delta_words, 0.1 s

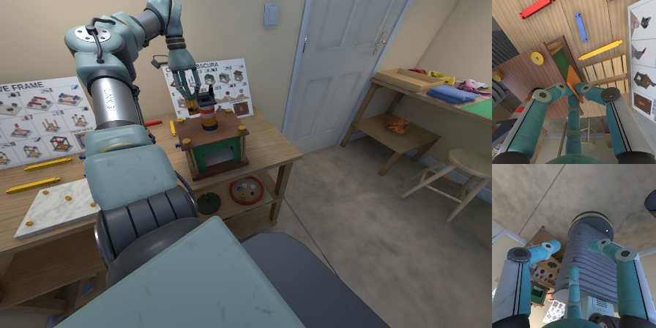R 514 283 -207, -19 96 22, -77 0 -64, 49, tips 0 -33 147, 28 16 147, -28 16 146. L -213 262 627, 9 98 -15, -51 17 85, 1, tips 0 11 146, 5 -4 146, -7 -4 145. Base. Head 50 45. Camera 490, 0 71 71, 100 0 0

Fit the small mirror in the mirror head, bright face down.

R near 1 open 1t500501500i500500500m500500500 L right 25 up 60 near 10 tipaway 7 cw 1 tipleft 3 close 1t500489495i490508493m510507493 B500500500
